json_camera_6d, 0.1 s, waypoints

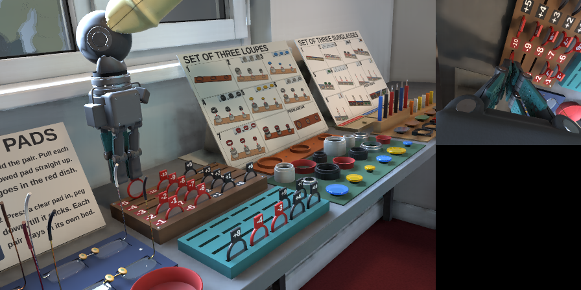R -166 47 686, 8 95 30, 70 16 -69, 3. Camera 294, -8 -95 -30
{"arm": {"position": [-0.166, 0.047, 0.686], "rotation": [0.709, -0.261, 0.655, 0.701, 0.161, -0.695], "gripper": 0.003}}

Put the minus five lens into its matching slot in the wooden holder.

{"arm": {"position": [-0.165, 0.050, 0.686], "rotation": [0.712, -0.258, 0.654, 0.699, 0.166, -0.695], "gripper": 0.000}}
